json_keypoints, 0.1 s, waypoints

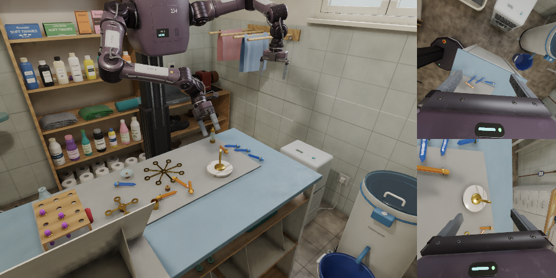R 525 -38 1008, 60 1 -80, 80 -7 60, 110. L 490 390 1180, 0 -1 -100, 94 34 0, 110. Base. Camera 1290 -660 1521, -68 54 -49, 62 79 1
{"right": {"points": [453.4, -39.0, 1103.7, 473.4, -33.4, 968.8, 577.3, -43.0, 1046.4]}, "left": {"points": [490.9, 390.8, 1299.8, 551.5, 412.4, 1179.5, 429.4, 367.9, 1180.1]}, "base": [0.0, 0.0, 0.000]}

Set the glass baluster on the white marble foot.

{"right": {"points": [470.4, -79.6, 1095.0, 486.3, -86.5, 959.6, 592.5, -87.2, 1034.5]}, "left": {"points": [491.2, 391.3, 1299.1, 551.8, 412.9, 1178.7, 429.7, 368.4, 1179.4]}, "base": [0.0, -0.6, -0.001]}
